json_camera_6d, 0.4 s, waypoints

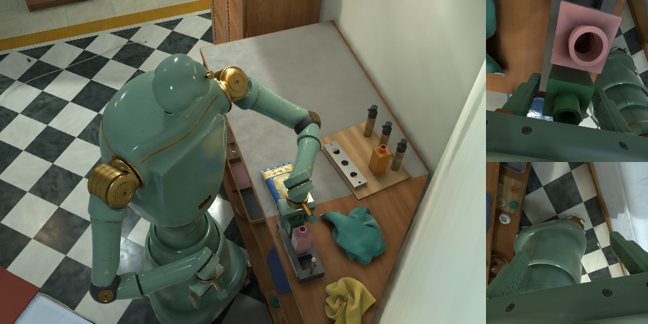R -111 423 1768, 1 61 79, -63 62 -46, 110. L 168 193 1770, 2 61 79, -96 24 -17, 70. Base. Camera 2423, -2 -61 -79
{"right": {"position": [-0.111, 0.423, 1.768], "rotation": [0.775, 0.495, -0.393, -0.632, 0.622, -0.463], "gripper": 0.110}, "left": {"position": [0.168, 0.193, 1.770], "rotation": [0.292, 0.755, -0.587, -0.956, 0.241, -0.166], "gripper": 0.070}, "base": [0.000, 0.000, 0.000]}

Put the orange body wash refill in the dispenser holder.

{"right": {"position": [-0.111, 0.423, 1.767], "rotation": [0.775, 0.495, -0.393, -0.632, 0.622, -0.463], "gripper": 0.110}, "left": {"position": [0.201, 0.120, 1.717], "rotation": [0.147, 0.785, -0.602, -0.989, 0.127, -0.077], "gripper": 0.070}, "base": [0.000, 0.000, 0.000]}
